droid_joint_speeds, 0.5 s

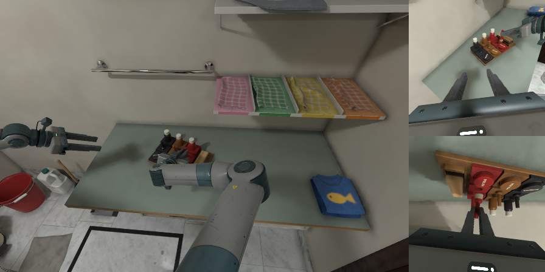R joints 79 13 -113 101 10 -78 -65, 724 22 119, 87 8 -49, -4 100 8, 13. L joints 35 87 -48 125 76 -30 5, 561 380 220, 63 -43 -65, -57 -82 0, 60. Torso joints 721. Base. Camera 194 -301 834, 66 26 -71, 35 -94 -3

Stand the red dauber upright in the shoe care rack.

[-0.08, -0.04, -0.10, -0.20, -0.24, 0.11, 0.01, 1.00, 0.00, 0.00, 0.00, 0.00, 0.00, 0.00, 0.00, 0.53, 0.000, 0.000, 0.000, 0.000]
